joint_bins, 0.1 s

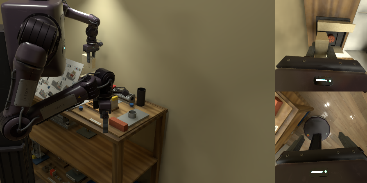R joints -22 8 -24 133 -5 -109 30, 288 -106 188, 0 0 -100, 0 -100 0, 110. L joints 71 91 -95 57 -70 9 6, 274 730 199, -4 6 -100, -79 -61 0, 32. Torso joints 930. Base. Camera 193 -1067 776, 22 89 -41, 98 -21 6

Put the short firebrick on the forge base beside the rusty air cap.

128 128 128 128 128 128 128 255 126 127 126 127 132 130 129 0 128 128 128 128
